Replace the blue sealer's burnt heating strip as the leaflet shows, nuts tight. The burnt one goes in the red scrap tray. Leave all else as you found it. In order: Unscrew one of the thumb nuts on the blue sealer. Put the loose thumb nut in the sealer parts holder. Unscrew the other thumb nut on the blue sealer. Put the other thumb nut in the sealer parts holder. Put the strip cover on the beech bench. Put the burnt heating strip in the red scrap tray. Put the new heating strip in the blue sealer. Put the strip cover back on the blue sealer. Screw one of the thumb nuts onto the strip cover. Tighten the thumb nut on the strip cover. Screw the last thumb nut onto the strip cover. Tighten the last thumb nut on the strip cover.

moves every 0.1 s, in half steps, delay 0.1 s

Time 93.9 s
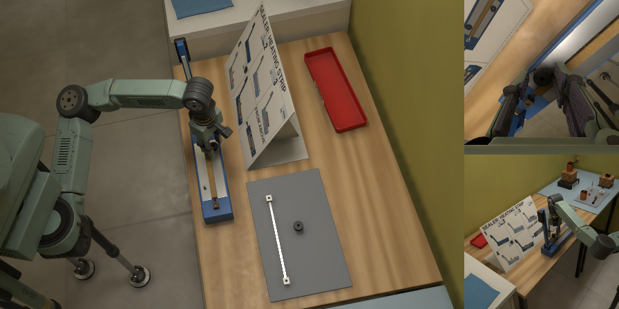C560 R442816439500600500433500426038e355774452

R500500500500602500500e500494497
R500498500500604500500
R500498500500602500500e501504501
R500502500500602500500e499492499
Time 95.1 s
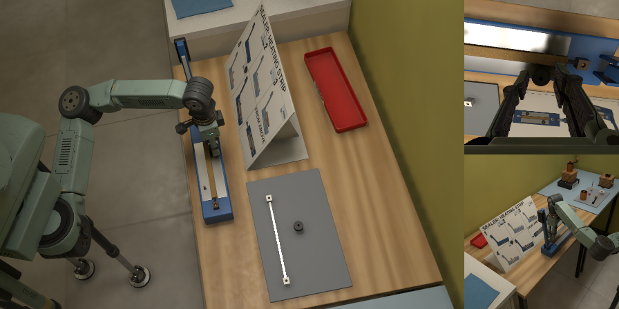C560 R442816439501600500479500598038e355777453

R500500500500526500500
R500502500500508500500
hold
R500500500500498500462
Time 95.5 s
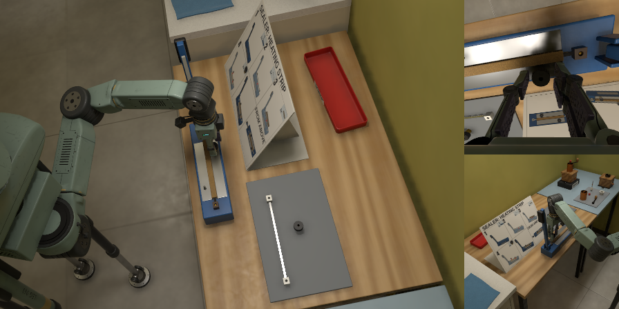C560 R442816439500600500501500600038e356778453

hold
R500498500500500500500
hold
hold
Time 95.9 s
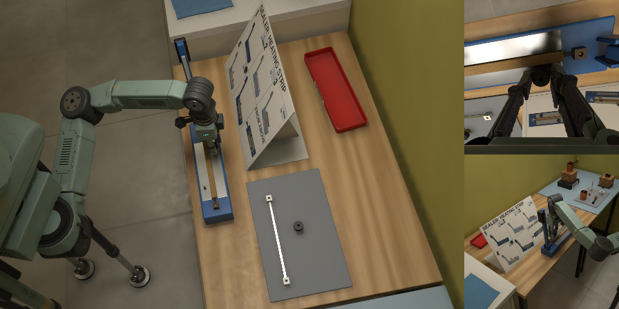C560 R442816439500600500500500600025e356778453

hold
hold
hold
hold
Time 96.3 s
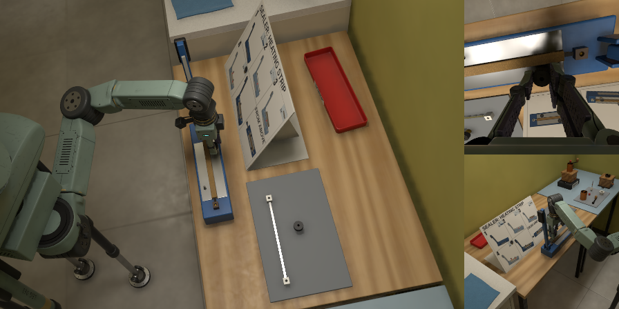C560 R442816439500600500501500600024e356778453

hold
R500496503
R500494503500496500500
R501494504500484500500
R501494504500468500500
R500494503500446500500
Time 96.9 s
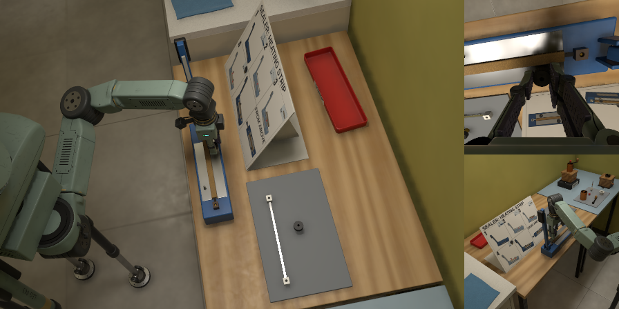C560 R442816439500600500496500600024e356778453

R500494503500430500500
R500494503500416500500
R500494503500410500500
R500494503500404500500
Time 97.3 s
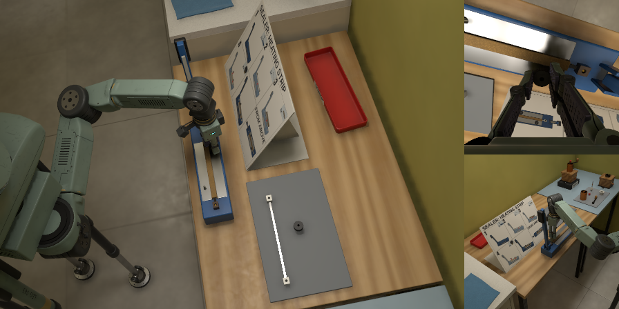C560 R442816439500600500452500587024e355774452

R499494501500404500500e492464489
R499494501500402500500
R500494503500402500500
R501494501501402501500e497478491
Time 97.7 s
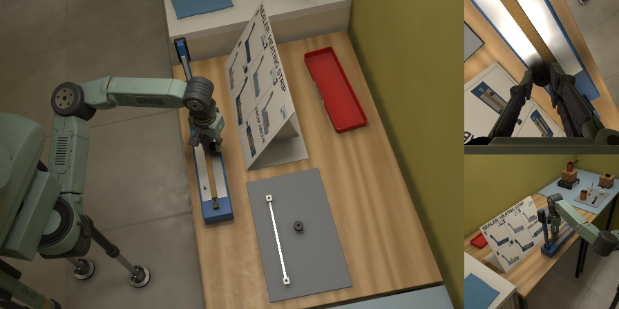C560 R442816439500600499407500536024e354768450

R501494501500402500500e501496499
R500494500500404500500
R499494501500402500500e500494497
R499494501500404500500e503502500
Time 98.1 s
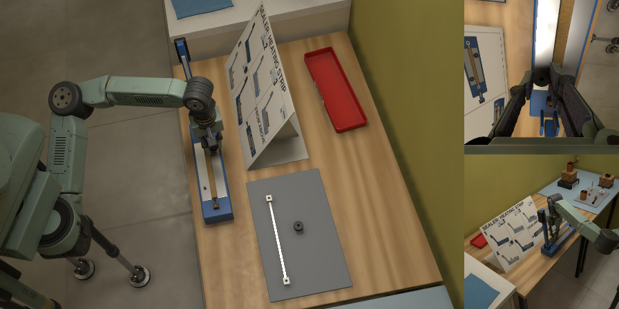C560 R442816439500600500406500467024e353766449

R499494501500404500500e500500500
R500500500501404501500e503506503
R500500500501408501500
R500500500500414500500e499492496
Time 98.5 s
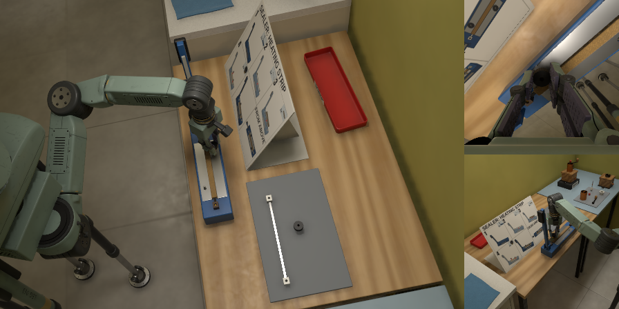C560 R442815439500600500450500414024e353766449

R499500501500422500500e500508503
R500502500500438500500
R501502501500456500500
R500500500500478500500
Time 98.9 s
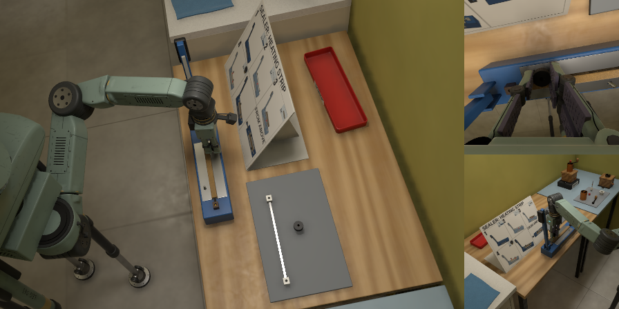C560 R442815439500600500504500400024e353766449

hold
hold
R500492500
R501484501
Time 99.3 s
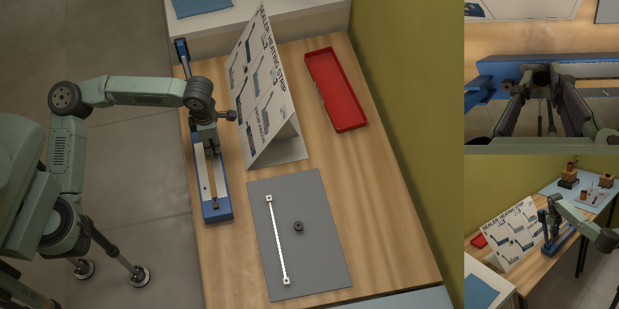C560 R442815439500600500513500401024e353765449

R503474497e506496497
R506470492e513508502
R516476473500498500500e527516505
R526486458500496500500e537508500
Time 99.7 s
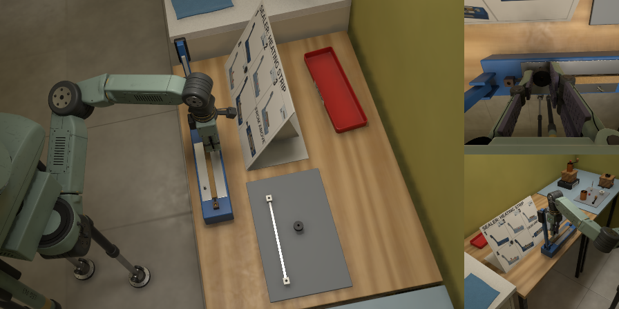C560 R443811438500600500513500401024e354765449

R533494448500496500500
R533496448500496500500
R535496450500496500500
R536498451500496500500
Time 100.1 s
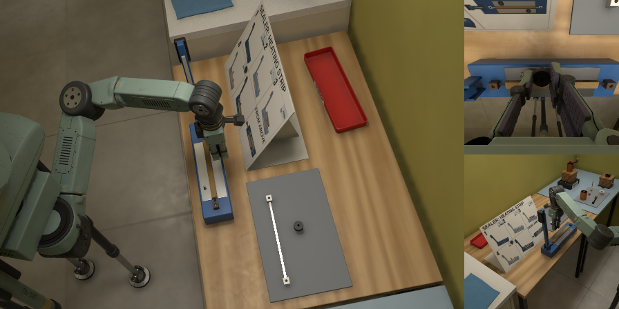C560 R449809428500600500516500401024e363765448

R536498451
R537498452499496499500
R539498454499496499500
R540498455500496500500
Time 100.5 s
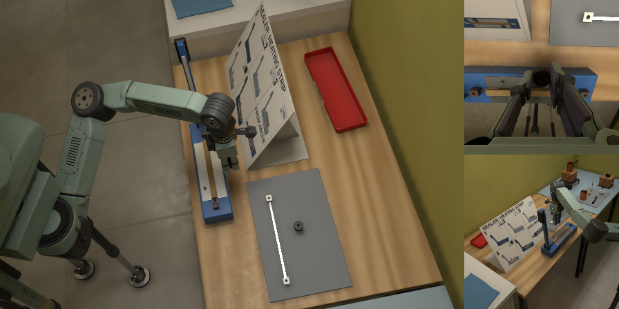C560 R457808418500600500519500402024e372763445

R546498458501494499500
R549498464501494499500
R551500470499494499500
R551504472499494499500
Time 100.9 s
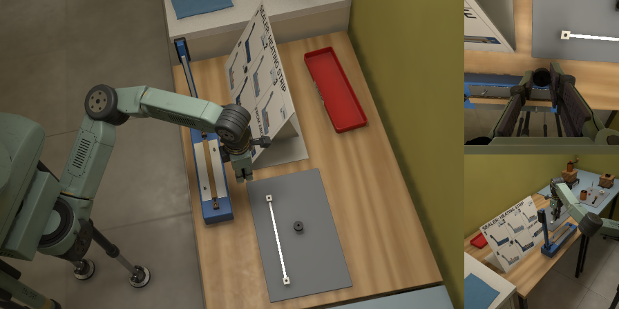C560 R466808409500600500523500403024e383762440

R553510474501494499500
R553514474501492499500
R553514474500492500500
R551516475500492500500
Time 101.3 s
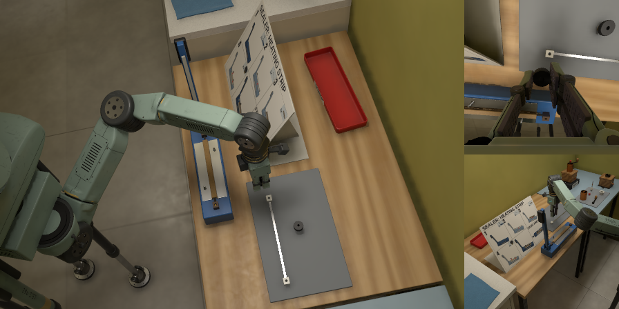C560 R477809403500600500527500404024e394763434

R551516478500492497500
R553518479500492497500
R551522481501494499500
R550526479501494499500
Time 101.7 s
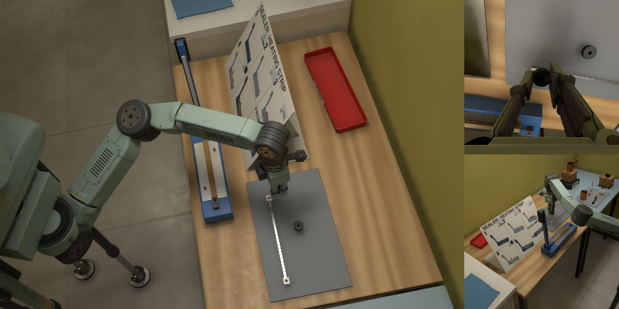C560 R488813399500600500533500406024e404765428

R547532479500492500500
R543536481499494499500
R531542486500496497500
R518544493
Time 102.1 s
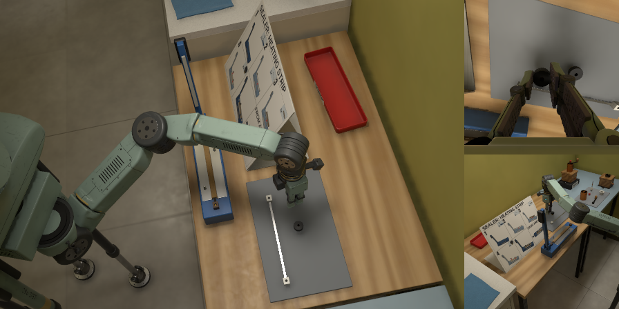C560 R498820394499600500538500407024e413770421

R507538499
R503534500
R500522500
R500512500
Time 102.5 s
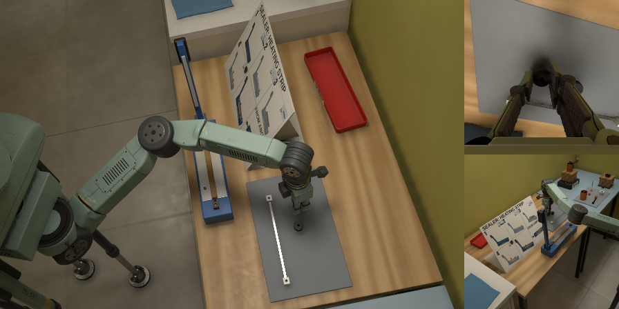C560 R501828394500600500538500408024e415774421

hold
R500502500
hold
hold
R500500500501498501515
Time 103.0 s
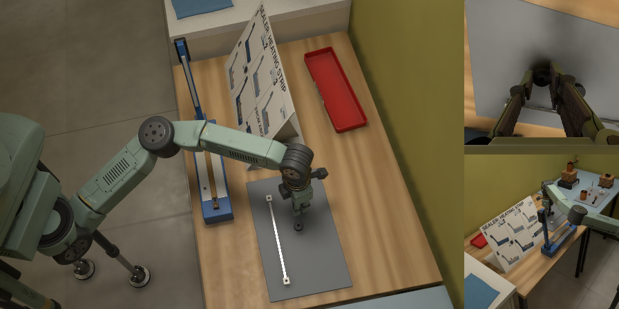C560 R501830394501600500538500408024e415774421

R500500500501498501514
R500500500500500500500
hold
hold
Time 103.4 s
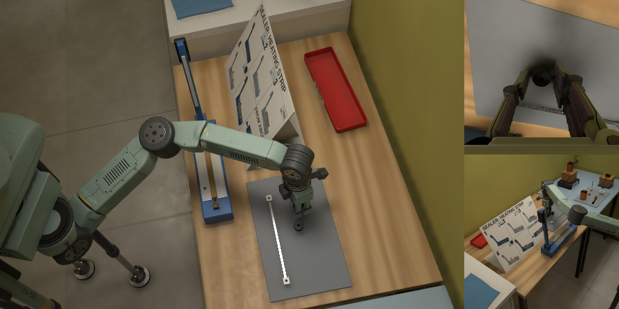C560 R501830394500600500539500408038e415774421

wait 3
R500494500500498500500
R500484500500496500500
R500470500500492500500
R497460500500488500500
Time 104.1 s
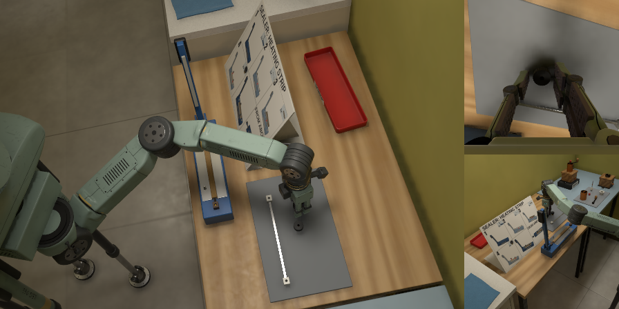C560 R501828394500600500540500408038e415774421

R483454505500478500500
R469454514500470500500
R456460521500468500500
R449468522499468501497
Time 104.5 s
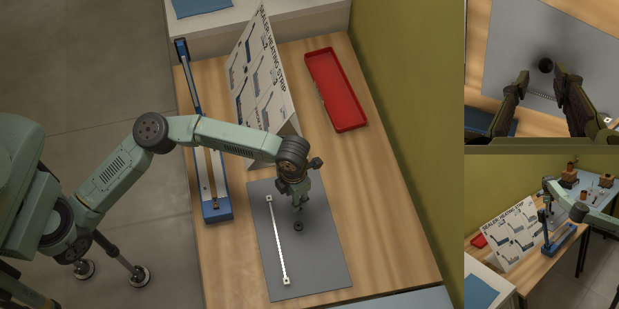C560 R498819395500600500553500415038e412768422

R447474523499470501500
R449478525499472501500
R446484525499472501500e457502536
R444488526500472500500e457510539
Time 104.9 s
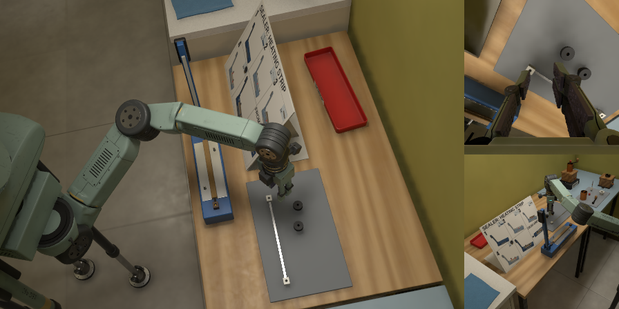C560 R487813400501600500571500429035e401763429

R443492528501470501500e451502536
R443490528500470503500e447488529
R444496529499470501500
R444500529499468501497e447500529
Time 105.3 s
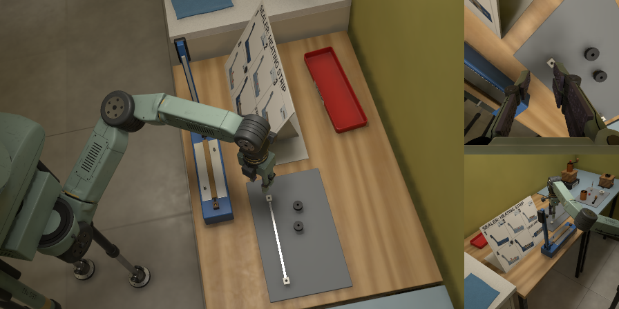C560 R475811405500600500584500446035e391763436

R444500529499466501500e446504528
R443500528499466501500e446510528
R440502527501466501500e442508526
R440504527501466501500
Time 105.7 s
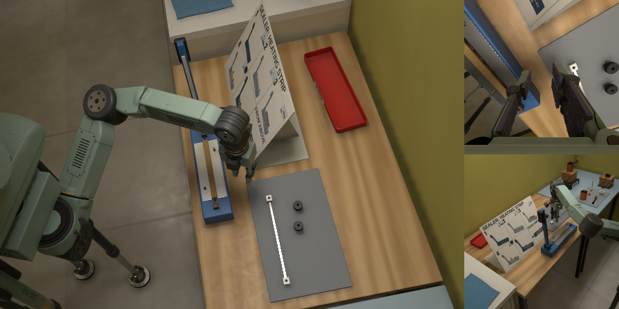C560 R463811411501600500595499468032e378763442

R442504526499466501500e443504519
R442504526499466501500e447522523
R443506528499466501500e447522521
R444510529500466503500e443510513
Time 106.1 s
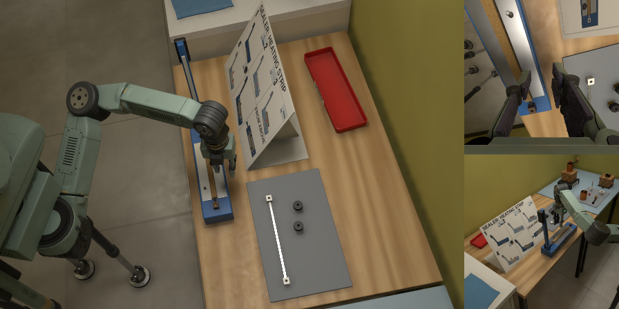C560 R450811417501600500600499493032e366765447

R452516525501470501500
R464522518500478500500
R480530511499488501500
R494530506
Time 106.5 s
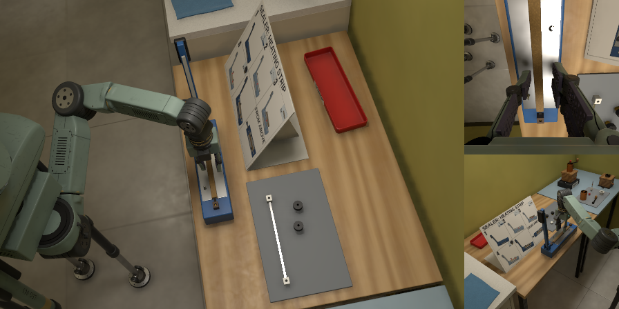C560 R440815422501600500599499515032e355767450

R500524500
R499512499
R499506499
R500502500
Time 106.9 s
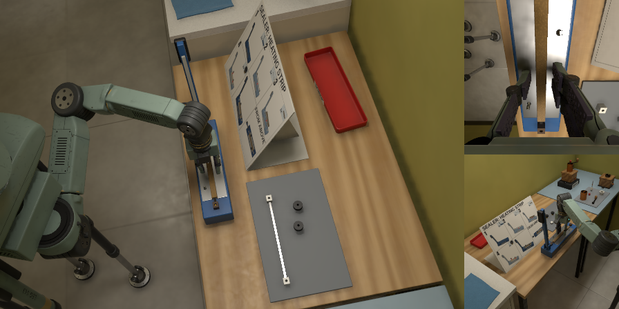C560 R439820423500600500599500516032e354769450

hold
R500500500500500500497
R500500500500500500490
R500500500500500500490
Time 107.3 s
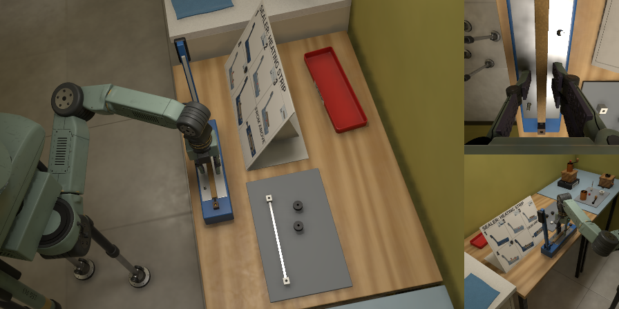C560 R439820423500600500599500516031e354769450

R499498501500500500472
hold
hold
hold
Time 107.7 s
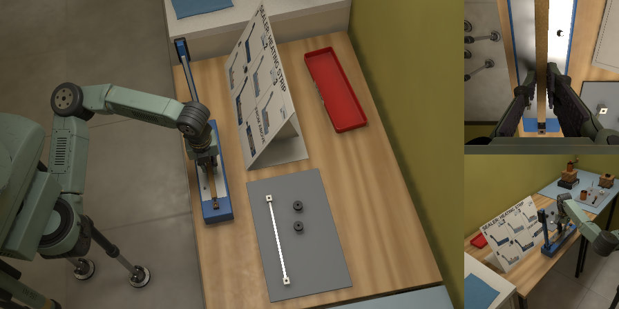C560 R439820423500600500599500516016e353769450

hold
hold
hold
hold
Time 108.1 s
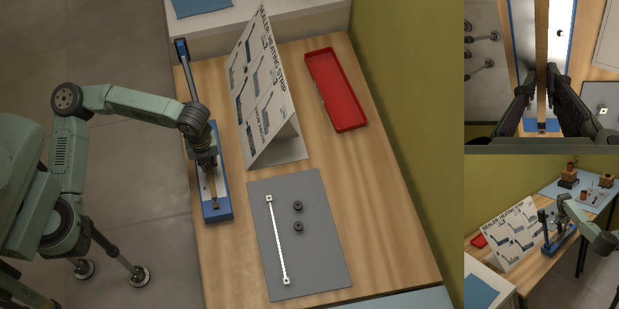C560 R439820423500600500599500516015e353769450

R501498501
R501496501
R500494500
R499490499
R500486500
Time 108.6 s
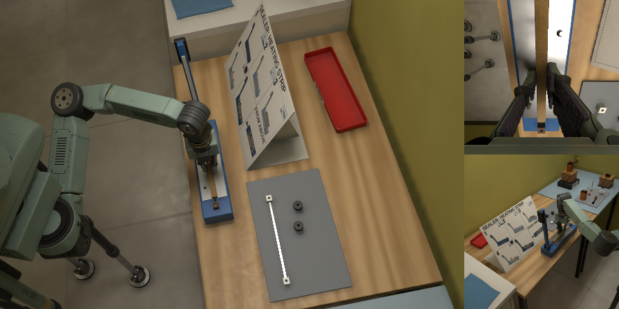C560 R439819423500600500599500516015e354769450

R500484500
R500486500
R501488501
R501490501
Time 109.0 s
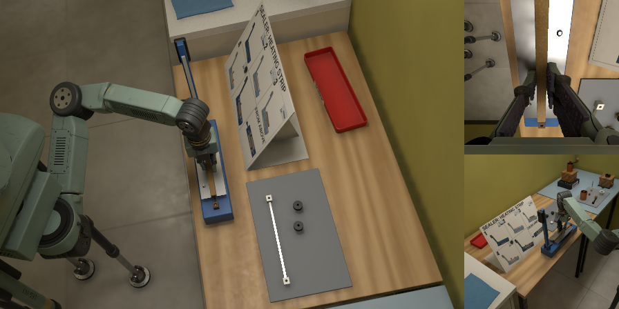C560 R439816423500600500599500516015e354768450

R501490499
hold
R500496500
hold
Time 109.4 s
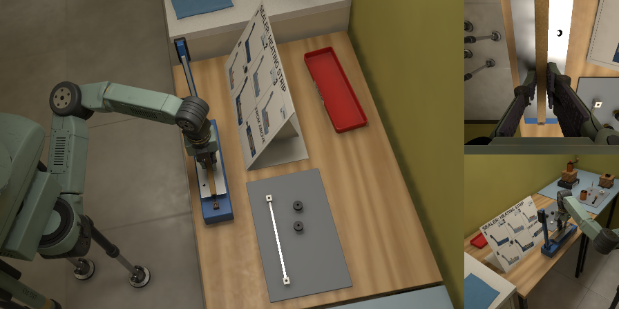C560 R439814423500600500599500516015e354767449

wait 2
R502500493
R502498484
R503494475
R506492466
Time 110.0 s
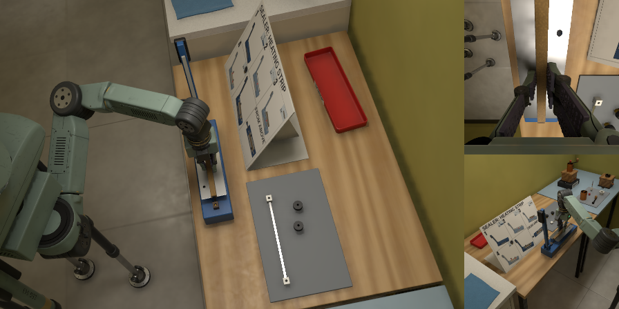C560 R440814421500600500599500516015e354766449

R511492453
R512490446
R513492442e534490492
R513494445e540508498
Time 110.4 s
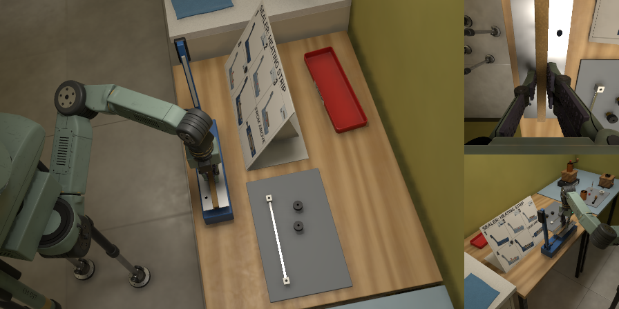C560 R442812411500600500599500516015e359763447

R513496445e545520501
R513498445e542512495
R512500444e540498489
R513500442
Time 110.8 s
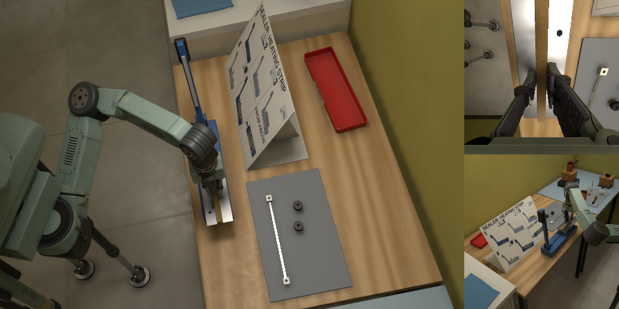C560 R445811399500600500599500516015e368765447

R515500444
R515502444
R515502444
R513502442
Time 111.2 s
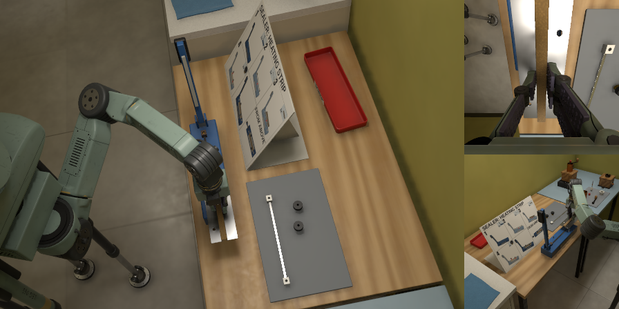C560 R448812387500600500599500516015e377763443

R513502442
R513504442
R513504442e543498475
R513506445e550516479
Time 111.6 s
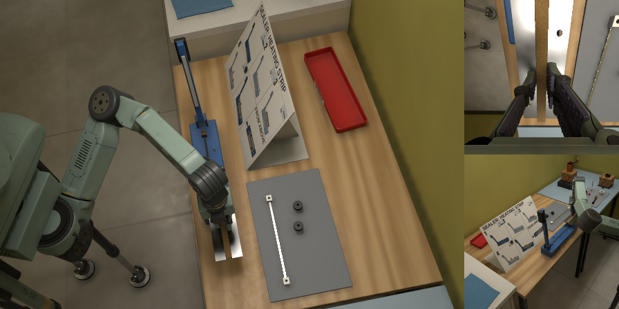C560 R451812374500600500599500516015e385760438

R515508444e555526480
R516512445e551520478
R515522452
R510532459
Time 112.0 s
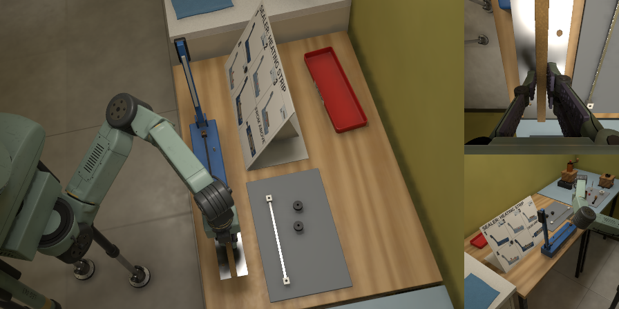C560 R454815363500600500599500516015e396763433

R509542469
R507548476
R504548485
R502546493
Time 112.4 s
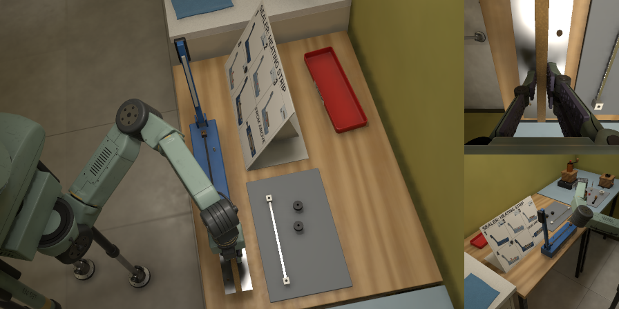C560 R456824356500600500599500516015e402766430

R499538499
R497532500
R499520501
R501512501
